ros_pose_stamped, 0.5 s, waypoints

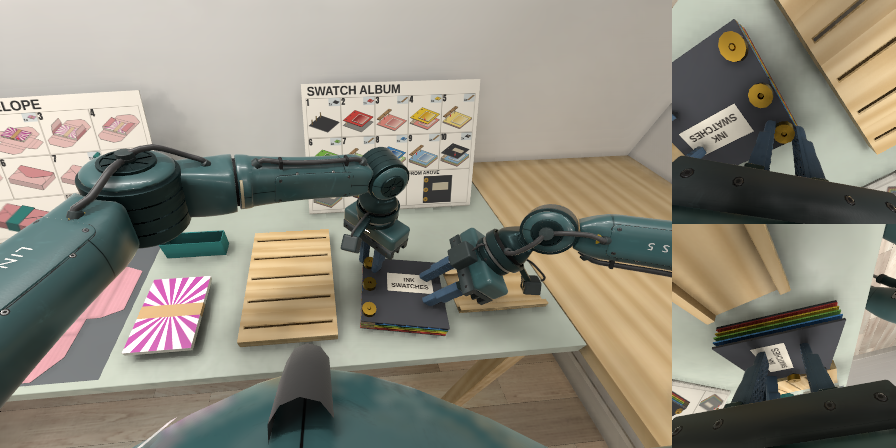R 375 -201 44, 11 57 -81, -98 18 -1, 40. L 446 -104 43, 0 0 -100, 78 62 0, 23. Base. Head -5 45. Camera 109 -7 490, 70 -6 -71, -8 -100 0
right_pose: {position: {x: 0.3754, y: -0.2011, z: 0.0444}, orientation: {x: -0.609, y: 0.731, z: 0.194, w: 0.239}}
right_gripper: {position: 0.0403}
left_pose: {position: {x: 0.4456, y: -0.1042, z: 0.0430}, orientation: {x: 0.434, y: 0.901, z: -0.001, w: 0.002}}
left_gripper: {position: 0.0225}
base: {forward: 0.0000, left: 0.0000, turn_left: 0.000}
head: {pan: -0.085, tilt: 0.786}

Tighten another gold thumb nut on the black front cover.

right_pose: {position: {x: 0.3748, y: -0.2025, z: 0.0392}, orientation: {x: -0.610, y: 0.732, z: 0.191, w: 0.236}}
left_pose: {position: {x: 0.4463, y: -0.1026, z: 0.0409}, orientation: {x: 0.856, y: 0.517, z: 0.002, w: -0.002}}
left_gripper: {position: 0.0004}
base: {forward: 0.0001, left: 0.0000, turn_left: 0.000}
head: {pan: -0.084, tilt: 0.786}
